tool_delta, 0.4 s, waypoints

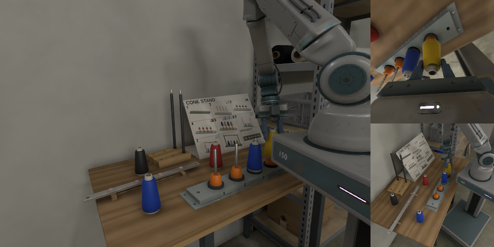R 327 249 763, 0 95 -30, 100 0 -1, 44. Base. Camera 392, -1 23 97, 100 5 0

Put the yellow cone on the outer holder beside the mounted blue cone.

R507500526500500500490 B500500500
